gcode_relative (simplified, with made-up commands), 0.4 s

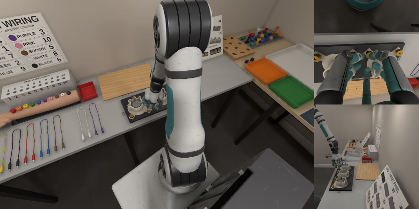R 456 -156 78, 15 10 -98, 89 41 18, 30, tips 0 -23 147, 22 -7 147, 13 19 147, -13 19 146, -21 -7 147. Base. Head -37 54. Camera 1 142 816, 47 -36 -80, -60 -80 0

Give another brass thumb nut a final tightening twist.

G91 G1 X0.2 Y6.0 Z-9.8 A0.0 B-3.3 C17.1 S30.1
